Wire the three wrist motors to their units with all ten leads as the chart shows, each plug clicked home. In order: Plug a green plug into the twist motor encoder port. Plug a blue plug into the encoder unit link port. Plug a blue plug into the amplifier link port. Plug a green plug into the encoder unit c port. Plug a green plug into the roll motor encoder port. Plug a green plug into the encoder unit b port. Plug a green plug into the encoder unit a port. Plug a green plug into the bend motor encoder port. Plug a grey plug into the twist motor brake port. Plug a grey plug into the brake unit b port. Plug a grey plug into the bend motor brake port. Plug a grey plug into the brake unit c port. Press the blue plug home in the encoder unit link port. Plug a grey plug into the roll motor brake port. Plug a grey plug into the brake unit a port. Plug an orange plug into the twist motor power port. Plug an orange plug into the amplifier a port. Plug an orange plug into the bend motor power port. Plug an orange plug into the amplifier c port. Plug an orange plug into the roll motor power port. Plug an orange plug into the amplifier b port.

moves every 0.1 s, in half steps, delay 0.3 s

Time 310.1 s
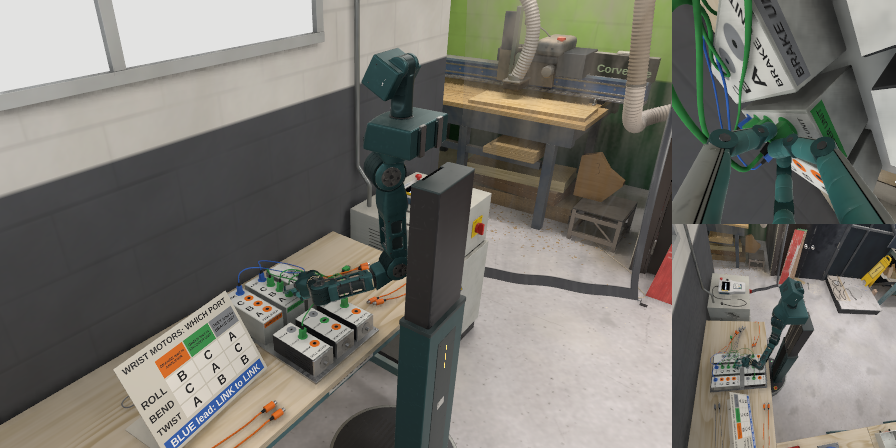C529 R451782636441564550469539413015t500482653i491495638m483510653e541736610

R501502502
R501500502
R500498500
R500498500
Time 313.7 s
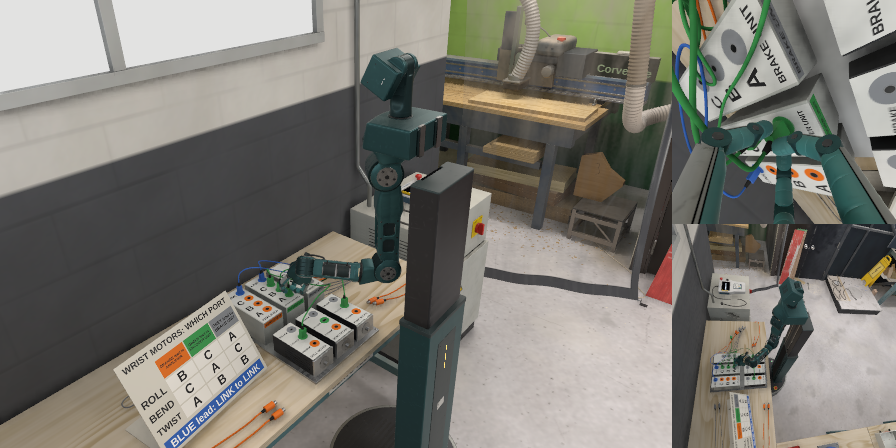C529 R451779636466590528479522405017t500477652i497498640m479512653e533737607

R500498500
R502492499
R502484499i502501501
R502482499
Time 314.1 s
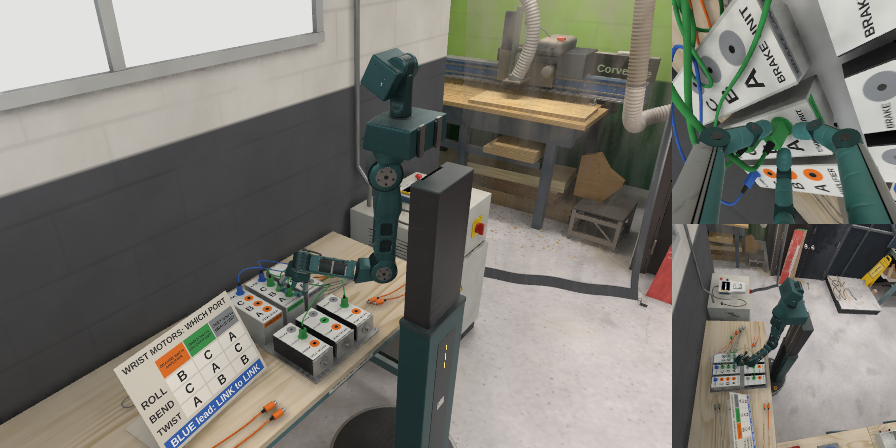C529 R451779636470592525480520404030t500475652i518510651m478513653e531737607

R501482497m501499499
R505474496t500504499i496498499m506497498
R508466494t500502500i499499500m501499500
R510464494t500503499i496498499m504498499
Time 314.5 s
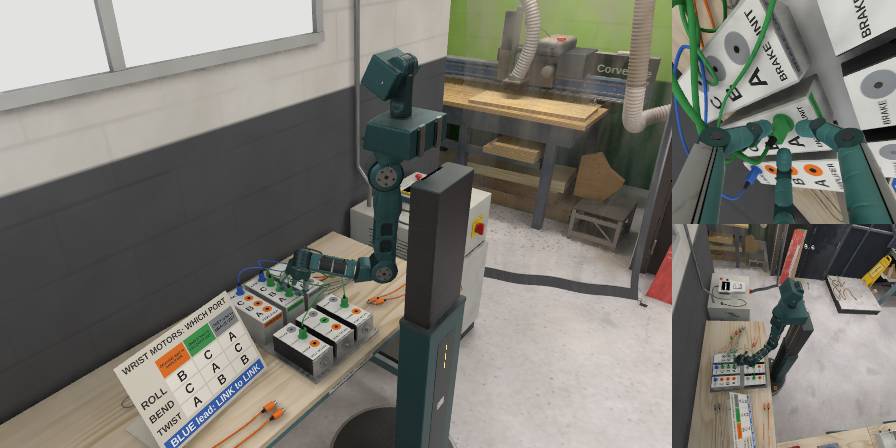C529 R452776636470592525480520404033t500475652i521512652m478513653e531737607

R508464494t500499501i501501501m499501501
R507464495
R507462495
R508462494
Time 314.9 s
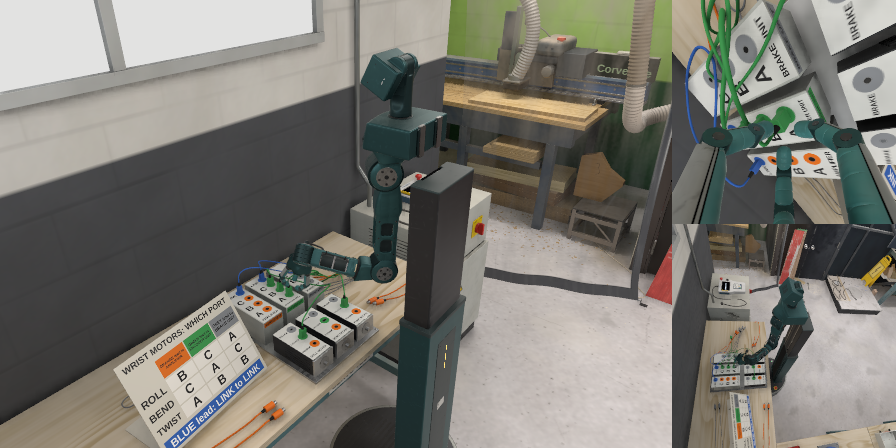C529 R453770635470592525480520404027t500478652i519511652m481511652e531737607

R508466494
R505478496
hold
hold
